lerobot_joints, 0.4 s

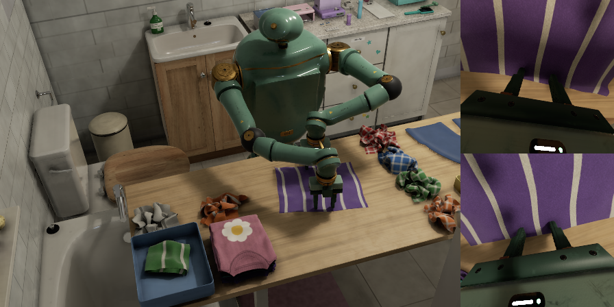R joints 80 0 -63 54 96 -120 -79, 607 -23 18, 0 0 -100, 24 97 0, 50. L joints 106 16 -111 115 109 -84 110, 390 30 16, 0 0 -100, -24 -97 0, 50. Torso joints 237. Base. Camera 1736 -585 1243, -77 16 -62, 26 96 -7
{"right_j1.pos": 80.0, "right_j2.pos": 0.0, "right_j3.pos": -62.6, "right_j4.pos": 54.2, "right_j5.pos": 96.4, "right_j6.pos": -119.5, "right_j7.pos": -79.0, "right_grip.pos": 45, "left_j1.pos": 105.7, "left_j2.pos": 16.1, "left_j3.pos": -110.5, "left_j4.pos": 115.0, "left_j5.pos": 108.5, "left_j6.pos": -84.2, "left_j7.pos": 110.0, "left_grip.pos": 45, "t1.pos": 236.6, "forward.pos": 0.0, "left.pos": 0.0, "turn_left.pos": 0.0}

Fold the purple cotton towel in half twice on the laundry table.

{"right_j1.pos": 79.4, "right_j2.pos": 0.1, "right_j3.pos": -62.7, "right_j4.pos": 53.9, "right_j5.pos": 95.4, "right_j6.pos": -118.5, "right_j7.pos": -80.0, "right_grip.pos": 45, "left_j1.pos": 105.0, "left_j2.pos": 16.0, "left_j3.pos": -110.8, "left_j4.pos": 114.4, "left_j5.pos": 107.7, "left_j6.pos": -83.9, "left_j7.pos": 109.6, "left_grip.pos": 45, "t1.pos": 236.5, "forward.pos": 0.0, "left.pos": 0.0, "turn_left.pos": 0.0}
